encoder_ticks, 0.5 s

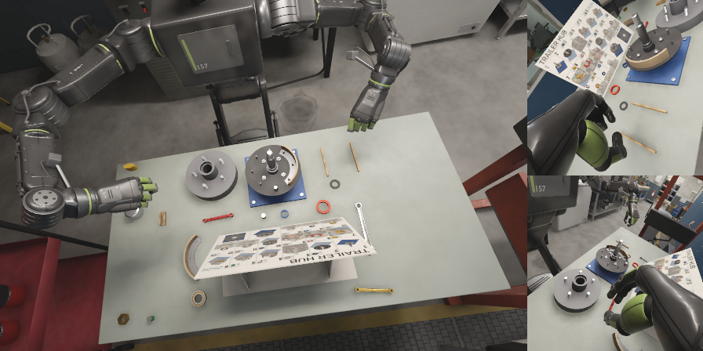R joints 102 43 -98 64 141 -97 -68, 480 -232 1124, -28 3 -96, -15 99 8, 18, tips 15 30 124, 24 63 125, 6 63 125, -10 40 66, -21 39 60. L joints -38 64 51 122 94 -76 -28, 323 395 1016, 0 1 -100, -76 64 1, 8, tips 18 -31 106, 18 -63 108, 7 -43 74, -10 -40 66, -22 -39 60. Torso joints 473. Base. Camera 778 127 1761, -41 -5 -91, 13 99 -11
3205,2539,939,2781,3656,943,1269,18,15,30,124,24,63,125,6,63,125,-10,40,66,-21,39,60,1616,2772,2625,3438,3118,1185,1727,8,18,-31,106,18,-63,108,7,-43,74,-10,-40,66,-22,-39,60,473,0,0,2048

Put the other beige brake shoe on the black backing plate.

3205,2539,938,2778,3655,941,1266,19,15,30,124,23,64,125,6,63,125,-10,40,66,-21,39,60,1616,2774,2624,3440,3117,1187,1730,7,18,-31,106,18,-63,107,7,-43,74,-10,-40,66,-21,-39,59,473,3,-9,2048
